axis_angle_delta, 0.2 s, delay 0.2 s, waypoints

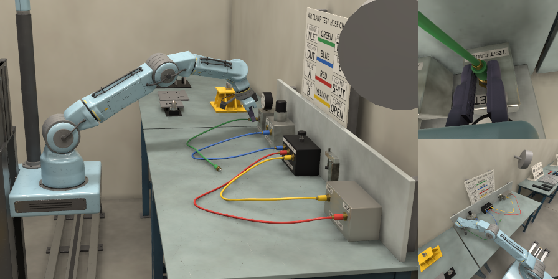R 770 219 921, 36 -1 -93, 0 100 -1, 13. Base. Camera 248 -1956 1519, 15 94 -30, 99 -16 2

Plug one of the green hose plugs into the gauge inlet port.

position: 0.9 0.0 0.0; rotation: -0.63 -0.77 0.09 0.2; gripper: 0.0
base: 0.0 0.0 0.0
